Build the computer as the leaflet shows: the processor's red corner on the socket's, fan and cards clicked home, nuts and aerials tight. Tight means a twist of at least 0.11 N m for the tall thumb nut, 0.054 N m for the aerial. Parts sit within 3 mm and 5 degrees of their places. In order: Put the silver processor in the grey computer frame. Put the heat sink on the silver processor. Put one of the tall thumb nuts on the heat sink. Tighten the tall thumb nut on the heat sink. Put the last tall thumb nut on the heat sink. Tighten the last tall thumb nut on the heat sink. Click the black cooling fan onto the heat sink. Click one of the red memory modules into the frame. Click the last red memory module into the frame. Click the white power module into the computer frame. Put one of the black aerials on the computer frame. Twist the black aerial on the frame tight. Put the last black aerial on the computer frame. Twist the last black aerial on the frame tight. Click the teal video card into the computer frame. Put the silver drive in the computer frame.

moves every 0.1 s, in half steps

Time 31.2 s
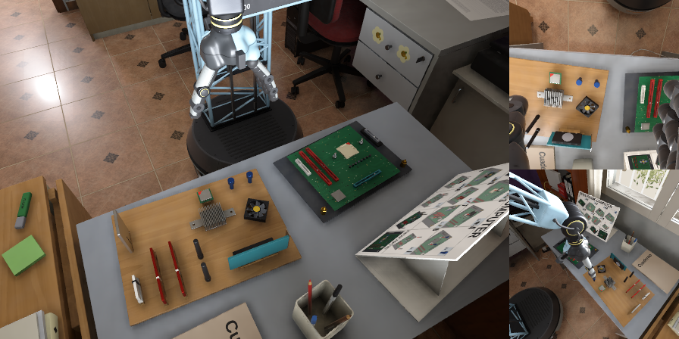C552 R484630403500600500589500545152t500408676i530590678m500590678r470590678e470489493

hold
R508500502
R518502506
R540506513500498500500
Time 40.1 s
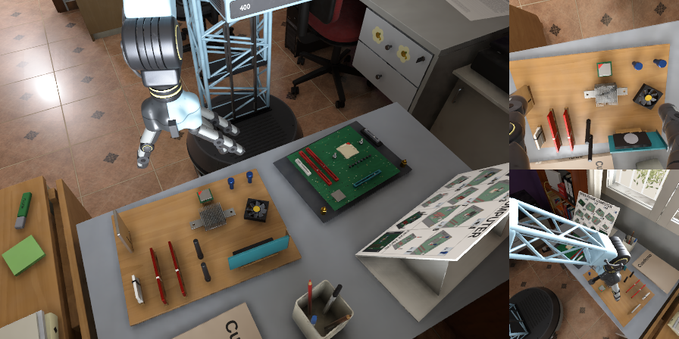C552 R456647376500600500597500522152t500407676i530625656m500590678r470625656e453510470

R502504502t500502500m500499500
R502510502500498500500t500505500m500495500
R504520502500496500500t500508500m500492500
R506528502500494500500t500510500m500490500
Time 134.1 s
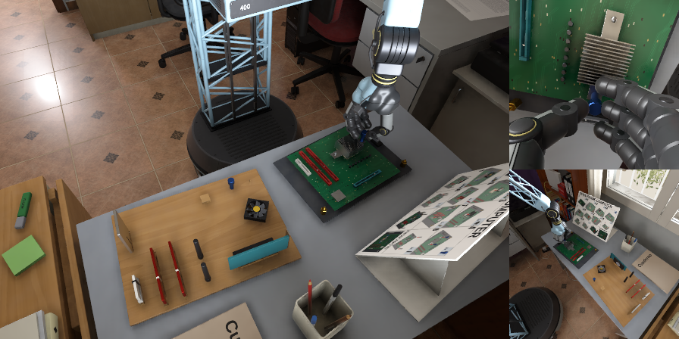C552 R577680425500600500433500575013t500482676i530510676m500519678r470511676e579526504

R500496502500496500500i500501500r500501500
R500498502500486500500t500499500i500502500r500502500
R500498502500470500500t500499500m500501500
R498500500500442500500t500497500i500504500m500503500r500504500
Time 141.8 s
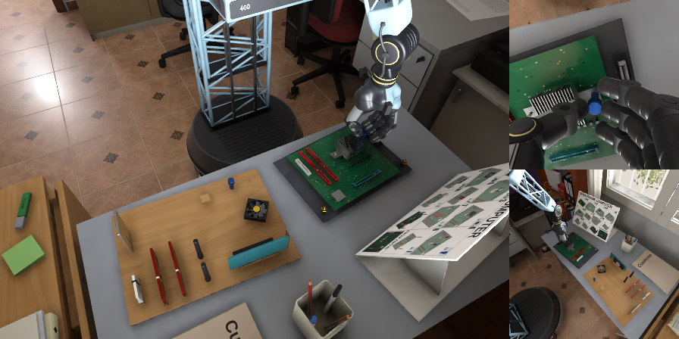C552 R576680425500600500598500520013t500482675i530513676m500518678r470513676e529514467

R502500500500518500500
R502498500500538500500
R502498500500558500500
R502500502500572500500
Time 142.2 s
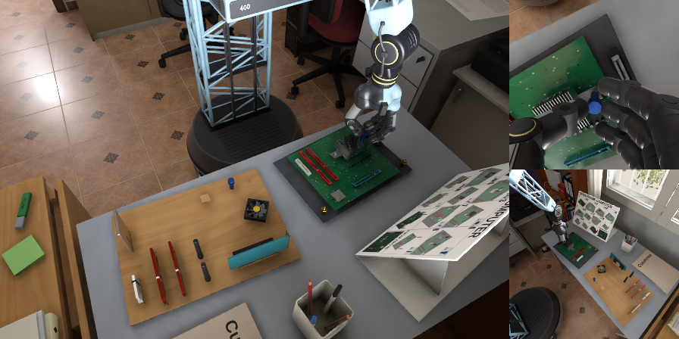C552 R576680425500600500600500495013t500482675i530513676m500518678r470513676e532514469

R502500502500578500500
R502500500498580500500
R502500498498580500500
R502500500500580500500
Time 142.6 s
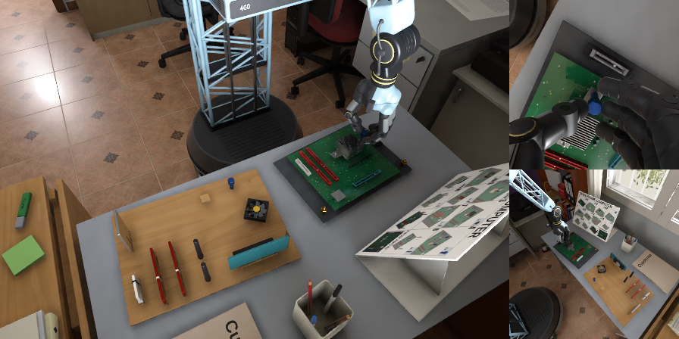C552 R576680425500600500586500449013t500482675i530513676m500518678r470513676e539513474

R502500498500580500500
R500500498500580500500
R500498498500580500500
R500500498500580500500
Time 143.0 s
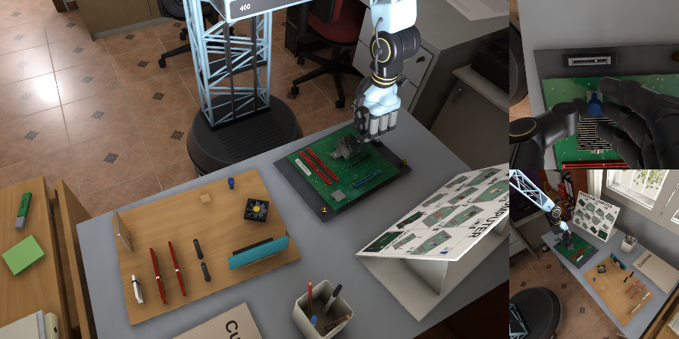C552 R576680426500600500545500411013t500482675i530513676m500518678r470513676e545513478

R500500498500580500500m500492497
R500500498500578502500
R498500498500572502500
R500500498498554500500
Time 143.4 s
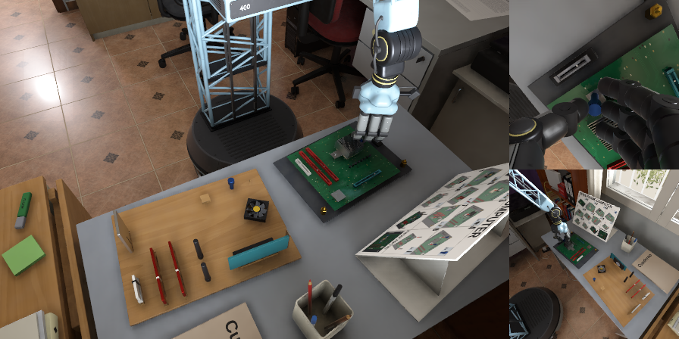C552 R577680426500600501491501400013t500482675i530513676m500518678r470513676e552514483

R498500498498536500500
R498500498500518500500
hold
R498500498
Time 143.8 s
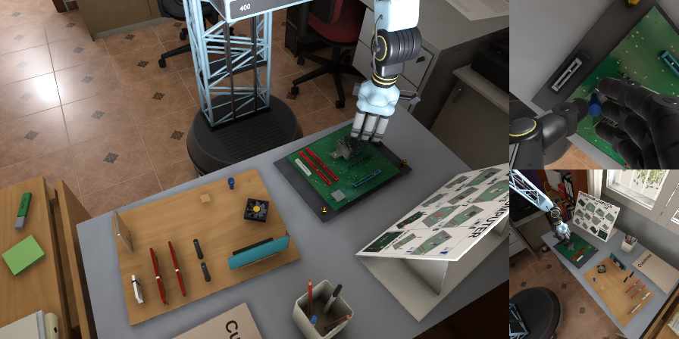C552 R577680425500600500468500405013t500482675i530513676m500518678r470513676e554514485

hold
R498500498500500500500
R498500498500508500500
R498500498500518500500
R498500498500538500500
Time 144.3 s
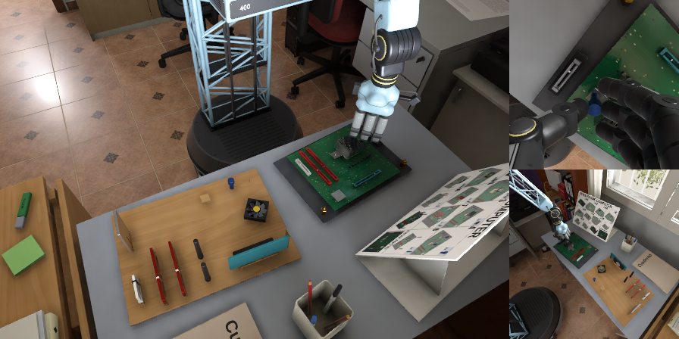C552 R577680425500600500465500406013t500482675i530513676m500518678r470513676e554515485

R498500498500558500500
R498500498500572500500e539512527
R498500500500578502500
R498500500500578502500m500493498
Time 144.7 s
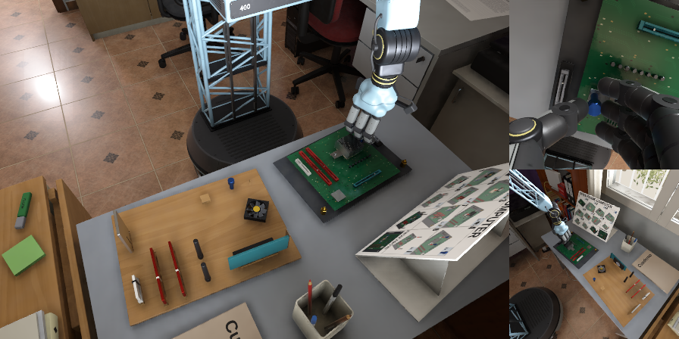C552 R577680425500600500425500434013t500481675i530513676m500518678r470513676e561516490

R496500500500580500500
R496500500500580500500
R498500500500580500500
R498500500500578502500m500492497
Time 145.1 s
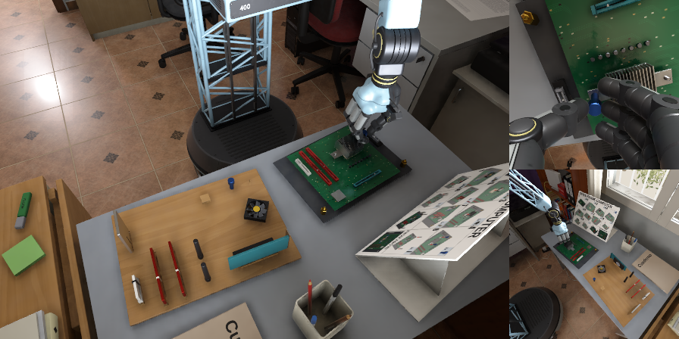C552 R577680425500600500401500485013t500482675i530513676m500518678r470513676e568519495

R496500502500580500500
R498500502500580500500
R498500502500580500500
R498502502500576502500
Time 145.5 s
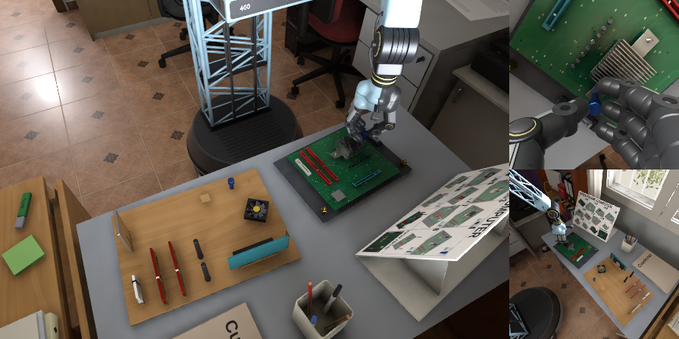C552 R577680425501600500409501540013t500482675i530513676m500518678r470513676e574523500

R498502500500570502500
R498502502500554500500
R498500502500536500500
R498500502500518500500
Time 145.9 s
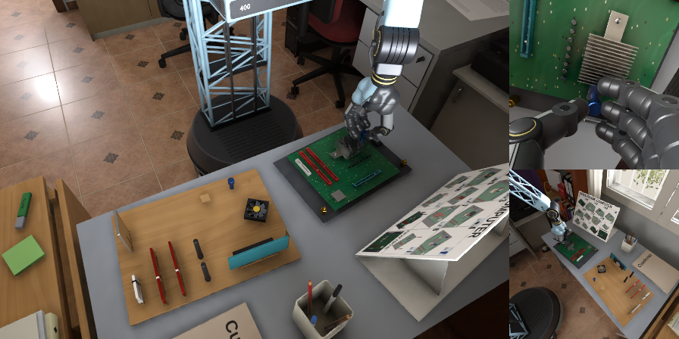C552 R577680425500600500431500573013t500482675i530513676m500518678r470513676e579526504

hold
hold
R500500502t500509497i500498500m500491497r500499500
R500502502t500516494i500495499m500487496r500495499
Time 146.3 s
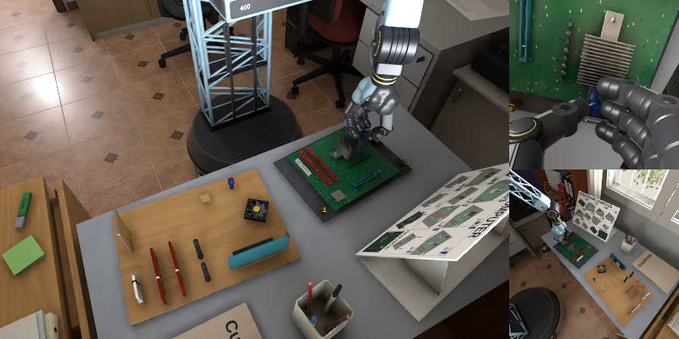C552 R577680425500600500434500575012t500482675i530512676m500518678r470513676e579526504

Rt500520491i500493497m500485494r500493497
Rt500520491i500494498m500484494r500494498
Rm500483494r500496499
hold
hold
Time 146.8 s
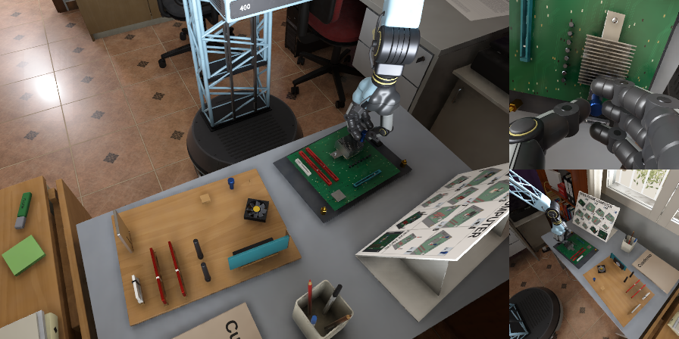C552 R577680425500600499434500575011t500484675i530505674m500519678r470506674e579526504

R498502504502504500500
R498502504502508500500
R498502504500518500500
R498502506500526500500
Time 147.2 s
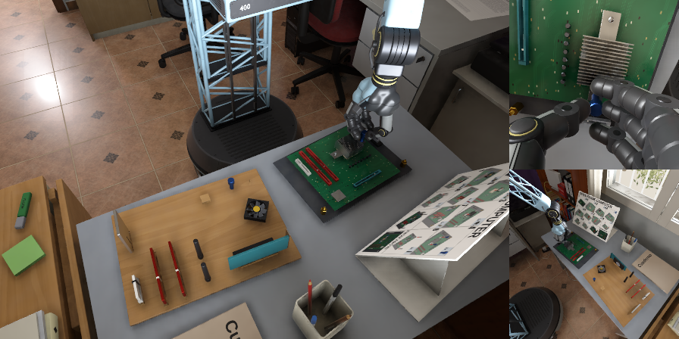C552 R577680425500600500437500578011t500484675i530505674m500519678r470505674e580527504

R498502506500532500500
R498504504500534500500
R498502504500534500500
R500502506502532500500t500518492m500481493
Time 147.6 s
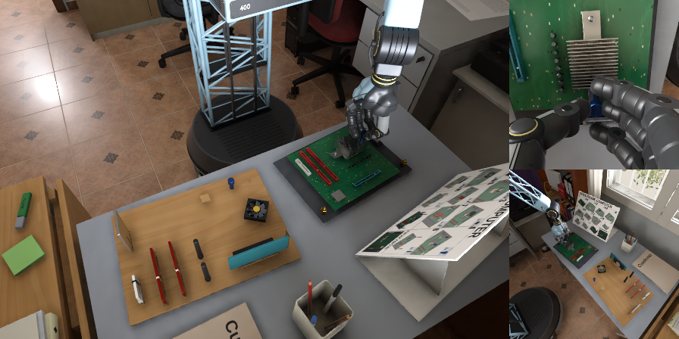C552 R576680425500600499459501591011t500484675i530505674m500519679r470505674e583529506

R500502506502524500500
R500502504500514500500
R500502504500506500500
hold
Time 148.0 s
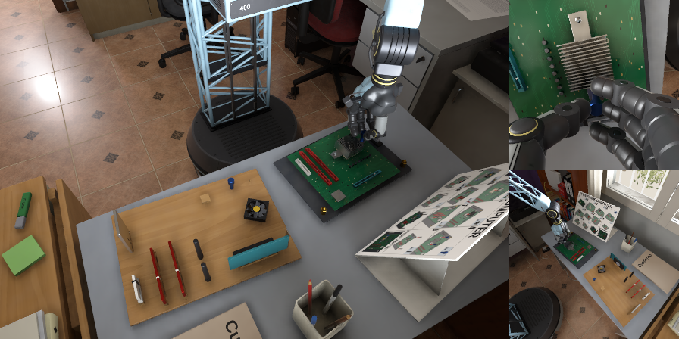C552 R576680425500600500471500596011t500484675i530505674m500519679r470505674e584530507

hold
R500502506500502500500
R500502506500508500500e508506508
R500502504500514500500
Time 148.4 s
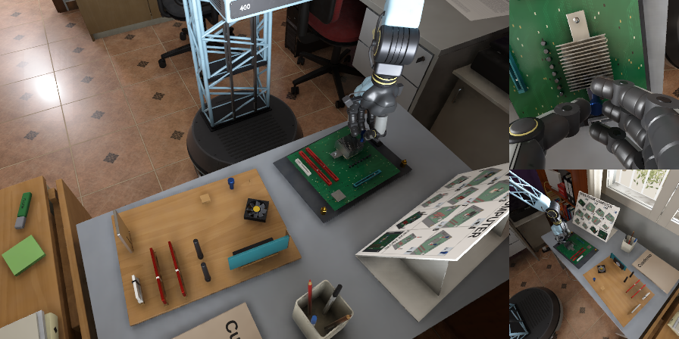C552 R577680425500600499474501597011t500484675i530505674m500519679r470505674e584530508

R498502504502520500500
R498502504502518500500
R500502504500512500500
hold
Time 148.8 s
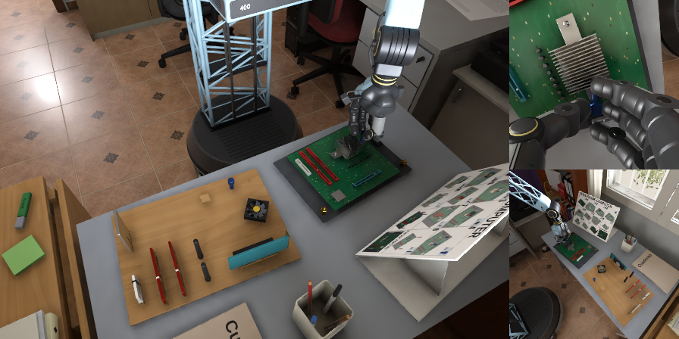C552 R576680425500600500486500599011t500484675i530505674m500519679r470505674e586532509

R500502506500502500500
hold
hold
hold
hold
hold
hold
hold
hold
hold
hold
Rt500517493m500480492
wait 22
R500498504t500509496m500488496
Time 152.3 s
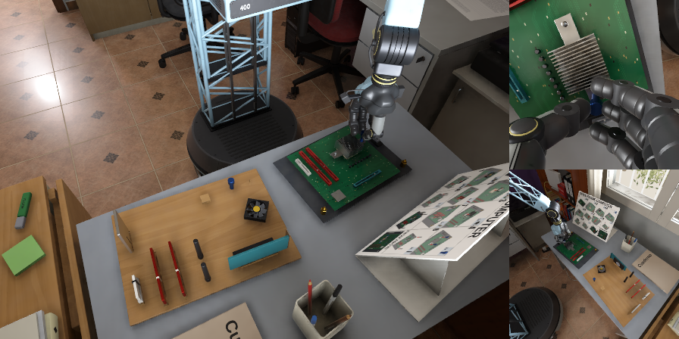C552 R576680425500600500487500599011t500484675i530505674m500519679r470505674e586532509

R500496504t500501500m500499500
Rt500499500i500501500m500501500r500501500
R500498504500496500500
R500498502500486500500t500500499i500502500m500501499r500502500
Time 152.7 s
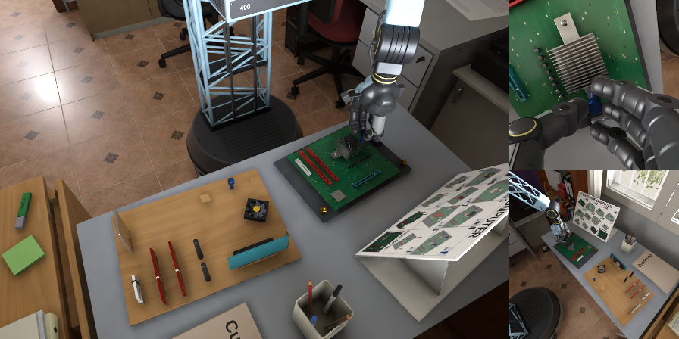C552 R577680425500600500485500599016t500481676i530506674m500520679r470506674e586531510

R500498500500470500500t500500499i500502500m500501500r500502500
R500500500500442500500t500497499i500505500m500505500r500505500
R500500500500418500500t500494499i500512502m500505500r500512502
R498500500502406500500t500493500i500513503m500503499r500513503
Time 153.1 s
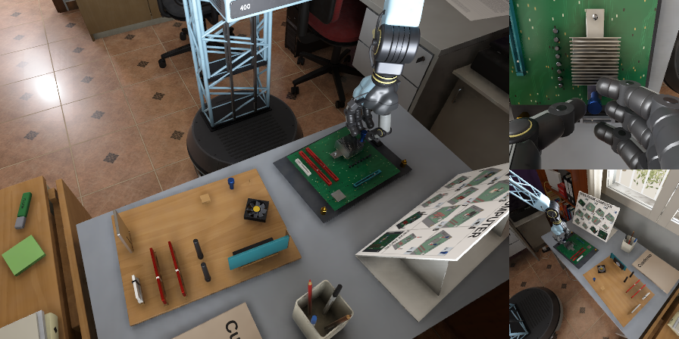C552 R577680425500600500451500587022t500478675i530511674m500524678r470511674e582528506

R498498500502402500500t500496501i500510503m500499500r500510503e465474471
R500500500500400500500t500499501i500506502m500499500r500506502
R500498502500396500500
R500500500500396500500i500502501r500502501
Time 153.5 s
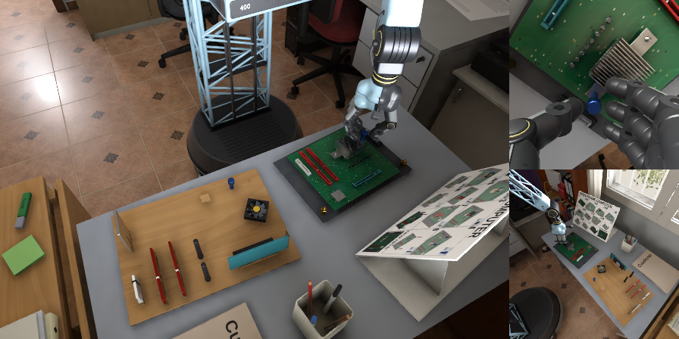C552 R576680426499600500403499525025t500475676i530521677m500523678r470522678e574522500

R500498498500396498500
R500500500500396498500
R500498500500396500500i500501500
R500500500500396500500
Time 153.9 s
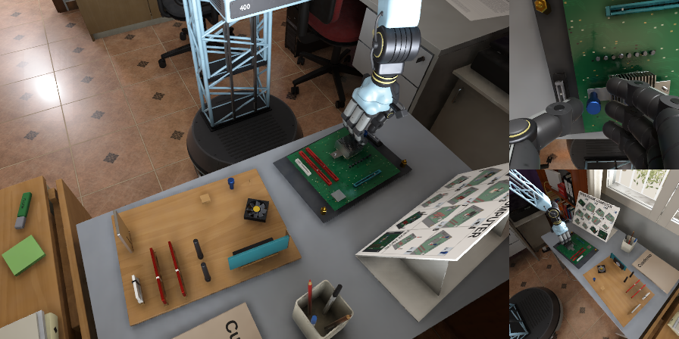C552 R577680425500600500412500453025t500475676i530523678m500523678r470523678e565517493

R500500500500396500500
R498500500500396500500
R500500502502396500500
R500498500502396500500
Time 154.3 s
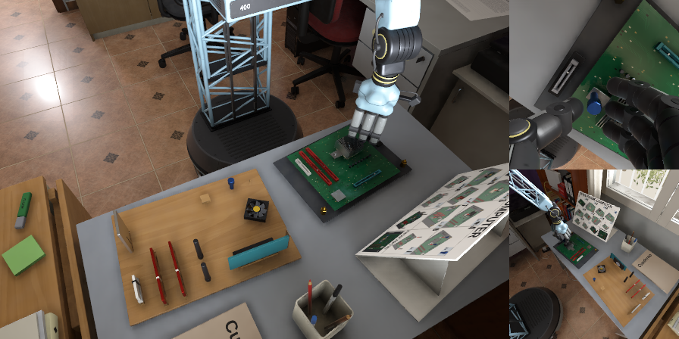C552 R577680425500600500467500406025t500475676i530523678m500523678r470523678e556514487

R498500498500396500500
R500500500500396500500
R500500500502396500500
R500498500502396500500
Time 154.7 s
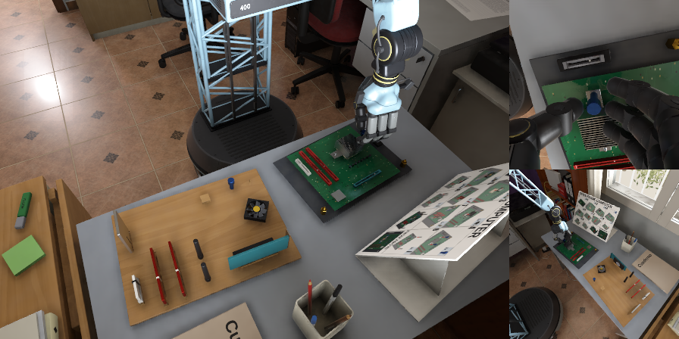C552 R577680425499600500540500408025t500475676i530523678m500523678r470523678e547513480

R498500500500398498500
R500500500500400498500
R498500500500406500500
R498498500502428500500
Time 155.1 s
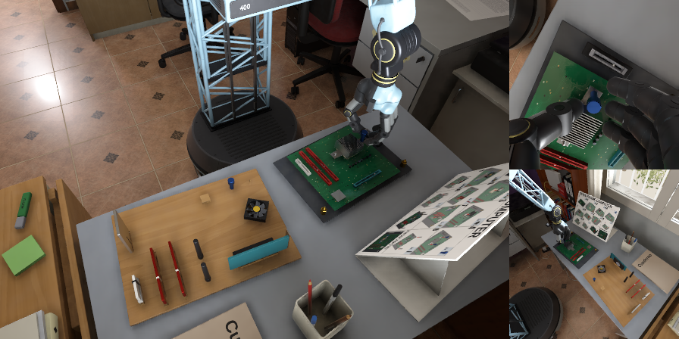C552 R576680425500600500589500455025t500475676i530523678m500523678r470523678e538513474

R500498502502452500500
R500498500500476500500
hold
R500500500
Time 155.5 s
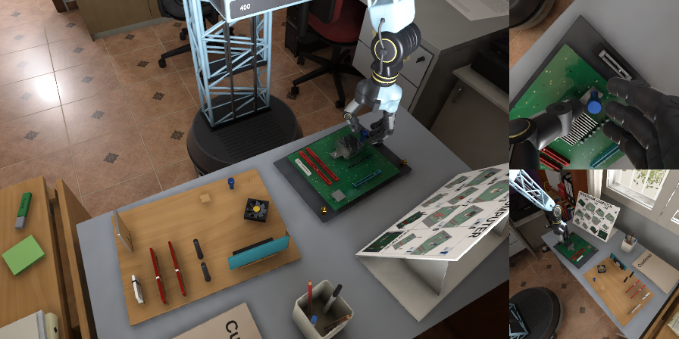C552 R576679425500600500595500469025t500475676i530523678m500523678r470523678e535513472

hold
hold
R500504500
R500508502
R500508502
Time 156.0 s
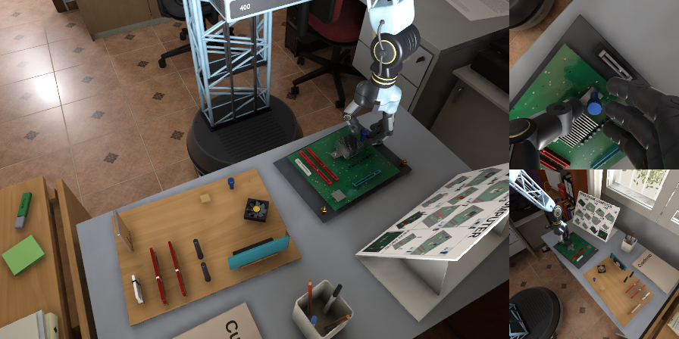C552 R576681425500600500595500469025t500475676i530523678m500523678r470523678e535513472

R500504500
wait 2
Rt500501500i500499500m500498500r500498500
Rt500505500i500496500m500495500r500495500
Rm500495500r500495500
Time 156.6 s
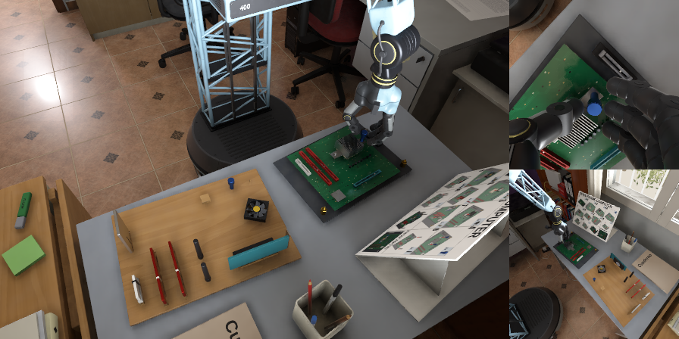C552 R576681425500600500595500469022t500476676i530522678m500522678r470521678e536513471

Rt500505500i500496500m500495500r500495500
Rt500505500i500496500m500495500r500495500
Rt500502500i500496500m500499500r500495500
Rt500499500i500495500r500495500
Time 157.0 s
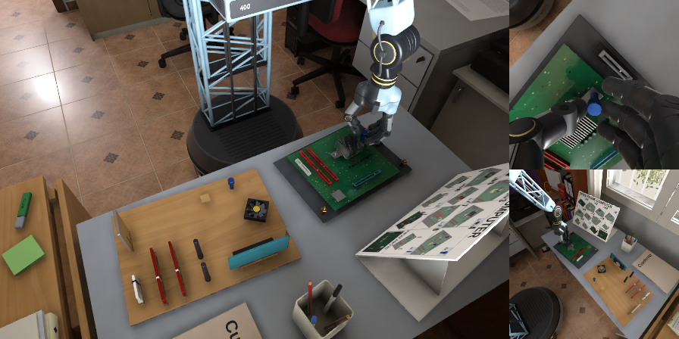C552 R576681425500600500595500469015t500480676i530517678m500518679r470515678e536513471

Rt500499500i500495500m500500499r500495500
Ri500495500r500495500
Ri500495500r500495500
Ri500495500
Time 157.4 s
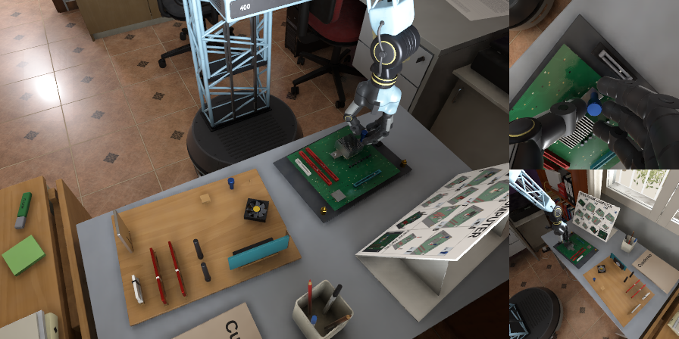C552 R576681425500600500595500469016t500479676i530511678m500519678r470509679e536513471

Rt500501500i500499500r500499500
Rt500509497i500498499m500495499r500495498
Rt500518492i500494496m500491496r500490495
Rt500525488i500489495m500487495r500486493
Rt500523489i500491496r500485493
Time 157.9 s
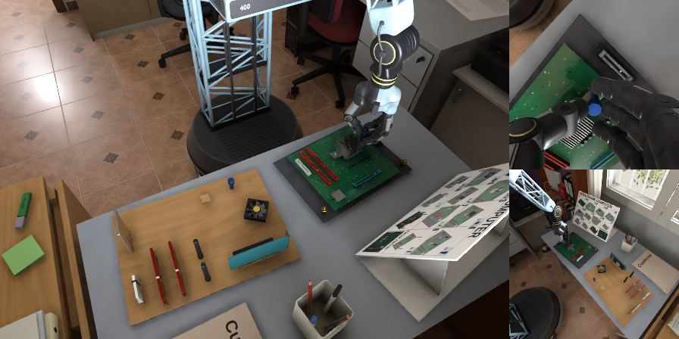C552 R576681425500600500595500469012t500482675i530503675m500518678r470510679e536513471

R500500500500506500500r500484493
R502500500500512500500
R502500500502524500500m500487495
R502500500502534500500r500483492
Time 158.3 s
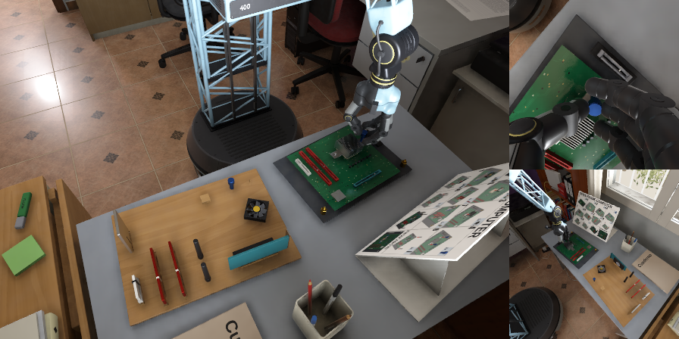C552 R576681425501600500593499463012t500482675i530499673m500518678r470511680e536513472

R502500500502542502500r500481491
R502500500500546502500m500488496r500478490
R502500500500546502500t500521490r500475488e530502519
R500502498502544502500
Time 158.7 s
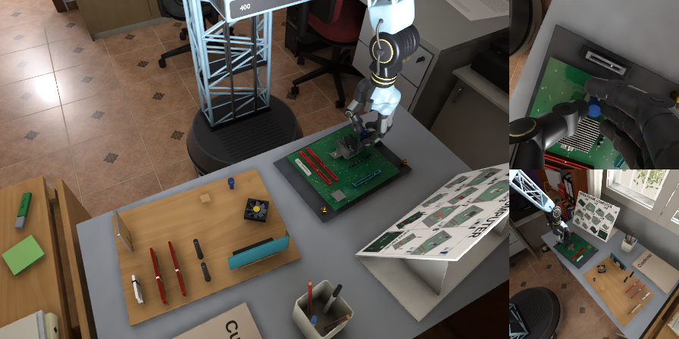C552 R577681426501600499581499442012t500482675i530498673m500517678r470518681e540513475

R498502496502536502500m500490496r500475489
R496502496502526502500
R496504496502516502500m500492497r500472489
hold
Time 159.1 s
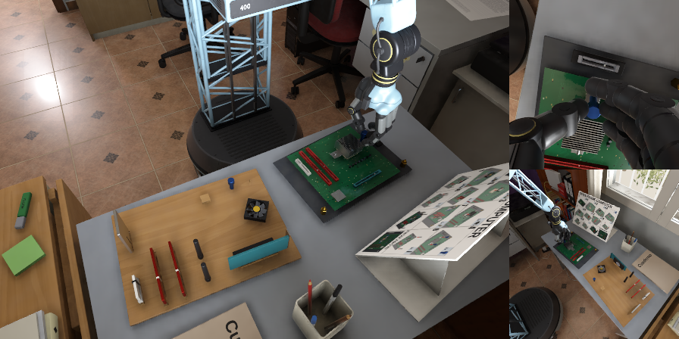C552 R577680426501600499569499428011t500481675i530498673m500516677r470522682e542513476

R494504494
hold
Rt500517493m500494498r500480493
R494504494502504502500t500507498m500498499r500491497
R494502494502500502500t500499500m500501500r500501500
R494500494502494502500i500501500
